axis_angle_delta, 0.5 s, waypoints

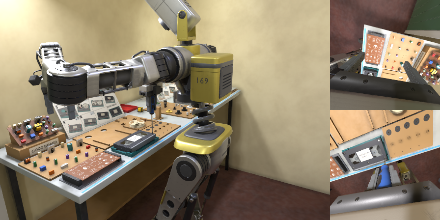R 236 -21 966, 2 -1 -100, -11 -99 0, 25. L 335 383 1043, 0 0 -100, 100 -1 0, 110. Base. Camera -421 881 1304, 52 -80 -30, -84 -54 -2

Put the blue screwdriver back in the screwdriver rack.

right position: 0.0 0.1 1.6; gripper: 1.5
left position: 0.0 0.0 0.0
